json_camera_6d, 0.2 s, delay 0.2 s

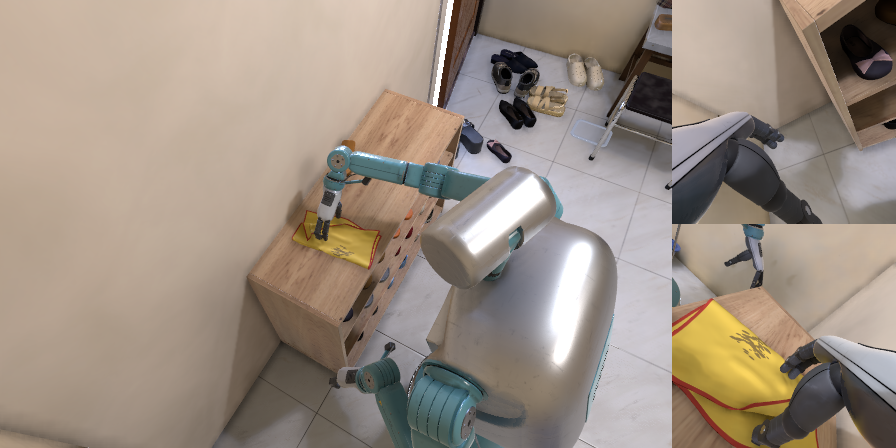R -15 6 1415, 5 55 83, -49 74 -46, 75, tips 15 2 125, 21 91 126, 4 92 126. L 61 441 1265, 27 54 80, 94 2 -33, 96, tips 15 12 123, 21 -106 124, 4 -106 125. Camera 1853, -7 -52 -85
{"right": {"position": [-0.015, 0.006, 1.415], "rotation": [0.872, 0.382, -0.307, -0.488, 0.741, -0.462], "gripper": 0.075, "thumb": [0.015, 0.002, 0.125], "index": [0.021, 0.091, 0.126], "middle": [0.004, 0.092, 0.126]}, "left": {"position": [0.061, 0.441, 1.265], "rotation": [0.189, -0.843, 0.504, 0.945, 0.017, -0.327], "gripper": 0.096, "thumb": [0.015, 0.012, 0.123], "index": [0.021, -0.106, 0.124], "middle": [0.004, -0.106, 0.125]}}

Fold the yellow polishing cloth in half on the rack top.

{"right": {"position": [-0.036, 0.014, 1.417], "rotation": [0.912, 0.309, -0.271, -0.407, 0.775, -0.484], "gripper": 0.077, "thumb": [0.015, 0.001, 0.124], "index": [0.021, 0.093, 0.125], "middle": [0.004, 0.093, 0.125]}, "left": {"position": [0.061, 0.441, 1.265], "rotation": [0.192, -0.842, 0.504, 0.944, 0.018, -0.328], "gripper": 0.096, "thumb": [0.015, 0.012, 0.123], "index": [0.021, -0.106, 0.124], "middle": [0.004, -0.106, 0.125]}}
